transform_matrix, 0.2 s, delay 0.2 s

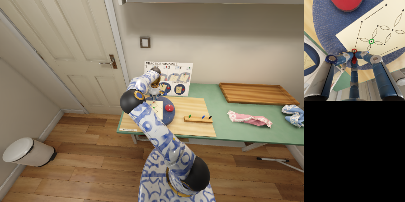R 566 129 901, 0 0 -100, -41 91 0, 8, tips 0 -12 147, 10 5 147, -11 6 146. Base. Head 0 50. Camera 17 151 1540, 64 0 -77, 0 -100 0
matrix: -0.914 -0.406 0.001 0.566 -0.406 0.914 -0.002 0.129 0.000 -0.003 -1.000 0.901; gripper: 0.008; thumb: 0.000 -0.012 0.147; index: 0.010 0.005 0.147; middle: -0.011 0.006 0.146
base: 0.000 0.000 0.000
head: -0.001 0.878

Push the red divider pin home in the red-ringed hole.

matrix: -0.914 -0.406 0.001 0.566 -0.406 0.914 -0.002 0.129 0.000 -0.003 -1.000 0.912; gripper: 0.000; thumb: -0.001 -0.006 0.143; index: 0.003 0.002 0.144; middle: -0.005 0.002 0.143
head: -0.004 0.879
